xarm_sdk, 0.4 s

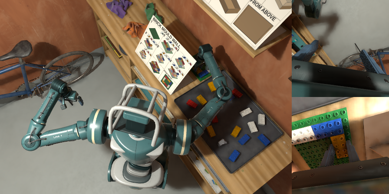R 579 -313 30, -1 0 -100, -64 77 1, 31. L 199 424 118, 1 0 -100, 0 100 0, 110. Base. Camera -269 -72 1320, 42 5 -91, 13 -99 0
right.set_servo_cartesian([579.2, -313.1, 29.9, 179.5, -0.1, -140.5])
right.set_gripper_position(237)
left.set_servo_cartesian([199.0, 424.0, 117.6, -179.9, 0.3, 180.0])
left.set_gripper_position(850)
base.move(0.0, 0.0, 0.0)

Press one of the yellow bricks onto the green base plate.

right.set_servo_cartesian([579.5, -313.0, 15.1, 179.3, -0.5, -140.6])
right.set_gripper_position(175)
left.set_servo_cartesian([200.2, 423.6, 117.5, -180.0, 0.2, 180.0])
